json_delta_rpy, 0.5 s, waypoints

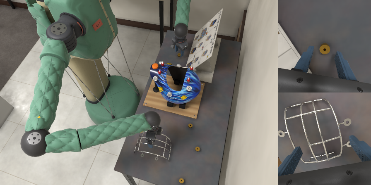R 645 -419 837, 0 0 -100, -17 98 0, 106. L 548 259 762, 0 0 -100, -87 50 0, 48. Base. Camera 881 -822 2044, -30 44 -85, 90 43 -10

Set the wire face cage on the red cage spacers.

{"right": {"position": {"x": 1.1, "y": 2.1, "z": -33.7}, "rotation": {"roll": 0.1, "pitch": -0.3, "yaw": 0.5}}, "left": {"position": {"x": 0.1, "y": -0.2, "z": -0.1}, "rotation": {"roll": -0.1, "pitch": 0.0, "yaw": 0.0}}, "base": {"forward": 0.0, "left": 0.1, "turn_left": 0.0}}
